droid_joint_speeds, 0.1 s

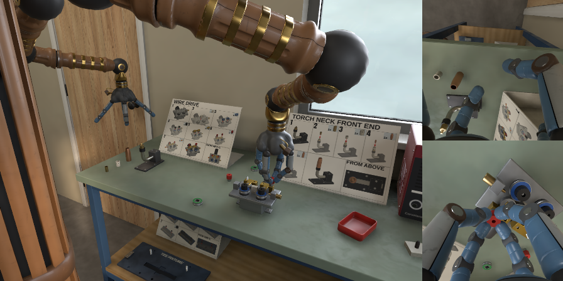R joints 44 72 -113 96 68 -71 -46, 640 -198 118, 0 0 -100, -25 97 0, 16, tips 0 -16 178, 18 -1 178, 1 20 179, -17 0 178. L joints 101 70 -106 102 67 -79 -103, 451 655 168, 0 0 -100, 32 95 0, 50, tips 0 35 179, 146 0 157, 0 -35 179, -146 0 158. Torso joints 581. Base. Camera -90 -793 606, 57 74 -35, 79 -61 -1

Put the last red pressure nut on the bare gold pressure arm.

[0.09, -0.23, 0.21, -0.01, -0.15, -0.23, 1.76, 0.99, 0.000, 0.000, 0.000, 0.000, 0.000, 0.000, 0.000, 0.000, 0.000, 0.000, 0.000, 0.000, 0.00, 0.01, 0.01, 0.01, 0.01, -0.01, 0.00, 0.74, 0.000, 0.000, 0.000, 0.000, 0.000, 0.000, 0.000, 0.000, 0.000, 0.000, 0.000, 0.000, -0.008, 0.000, 0.000, 0.00]
